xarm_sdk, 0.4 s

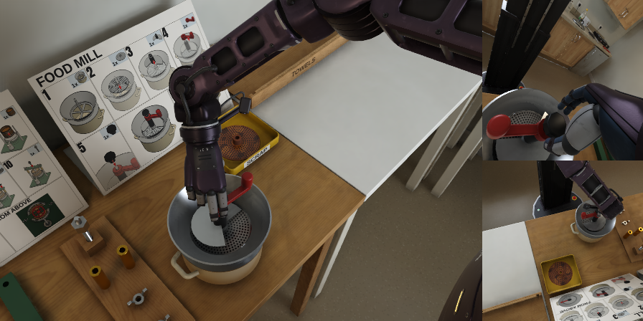R 464 -36 206, 0 1 -100, -75 66 0, 47, tips 13 10 105, 20 69 106, 5 69 105, -8 34 55, -17 33 50. Base. Camera 189 223 804, 39 -47 -79, -77 -64 0
arm.set_servo_cartesian([463.8, -35.6, 206.2, 179.8, 0.2, -131.2])
arm.set_gripper_position(491)
arm.move_thumb(13.1, 9.9, 104.5)
arm.move_index(20.0, 69.1, 105.6)
arm.move_middle(5.3, 68.9, 105.2)
arm.move_ring(-8.2, 34.1, 55.5)
arm.move_little(-17.5, 33.0, 49.8)
base.move(0.0, 0.0, 0.0)

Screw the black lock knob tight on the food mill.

arm.set_servo_cartesian([465.6, -38.9, 205.3, 179.9, -0.3, -116.9])
arm.set_gripper_position(469)
arm.move_thumb(13.0, 12.0, 104.5)
arm.move_index(20.0, 67.6, 105.6)
arm.move_middle(5.3, 66.8, 105.2)
arm.move_ring(-8.2, 34.2, 55.4)
arm.move_little(-17.2, 33.1, 50.0)
